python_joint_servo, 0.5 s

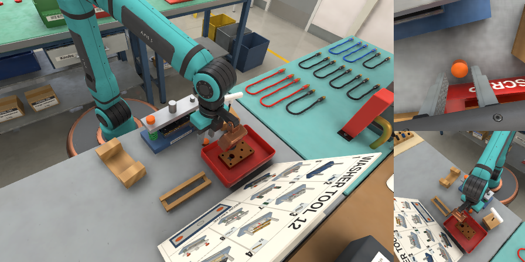R joints -22 -3 111 0 73 14, 572 205 40, 0 0 -100, -15 99 0, 35. Camera 892 -63 575, -51 37 -77, 52 85 6
arm.servo_j([-0.383, -0.056, 1.931, -0.002, 1.267, 0.238])
arm.gripper.move(0.035)

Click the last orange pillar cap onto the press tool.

arm.servo_j([-0.384, -0.052, 1.953, -0.004, 1.239, 0.239])
